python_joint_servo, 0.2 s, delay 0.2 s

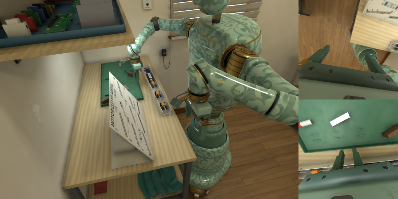R joints 94 61 -105 111 107 -88 70, 433 -305 72, 1 0 -100, 12 -99 0, 26. L joints 107 91 -83 133 147 -129 89, 310 385 247, 0 1 -100, 0 -100 -1, 110. Torso joints 342. Base. Camera 539 814 735, -13 -78 -61, -98 20 -6
right.servo_j([1.634, 1.066, -1.836, 1.938, 1.873, -1.532, 1.227])
right.gripper.move(0.026)
left.servo_j([1.862, 1.582, -1.454, 2.317, 2.566, -2.244, 1.558])
left.gripper.move(0.110)
torso.move(0.342)
base.move(0.000, 0.000, 0.000)

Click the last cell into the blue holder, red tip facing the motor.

right.servo_j([1.589, 0.870, -1.757, 1.800, 1.906, -1.580, 0.665])
left.servo_j([1.861, 1.583, -1.454, 2.316, 2.566, -2.242, 1.556])
